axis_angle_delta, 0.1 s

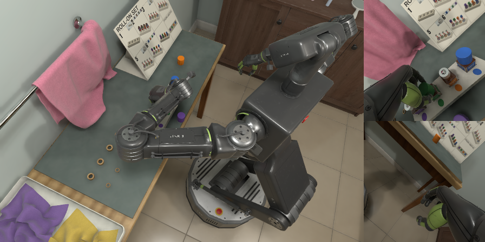R 317 -382 716, 0 0 -100, 87 49 0, 33, tips 15 23 124, 23 71 125, 6 71 125, -10 41 66, -21 39 60. L 415 187 890, 0 0 -100, -98 -20 0, 17, tips 17 -24 125, 15 -68 125, 7 -45 63, -10 -42 56, -22 -41 51. Base. Camera -45 611 1836, 31 -39 -87, -71 -70 6

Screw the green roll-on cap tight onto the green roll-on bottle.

right position: 0.0 0.0 0.0; gripper: 3.3; thumb: 0.0 0.0 0.0; index: 0.0 0.0 0.0; middle: 0.0 0.0 0.1; ring: 0.0 0.0 0.0; little: 0.0 -0.1 0.0
left position: 0.0 -0.1 -0.1; rotation: -0.04 0.03 -1.00 9.5; gripper: 0.2; thumb: -0.1 -1.5 -0.4; index: 0.3 1.5 -0.4; middle: 0.0 0.0 0.0; ring: 0.0 -0.1 0.0; little: 0.1 0.1 0.1
base: 0.0 0.0 0.0
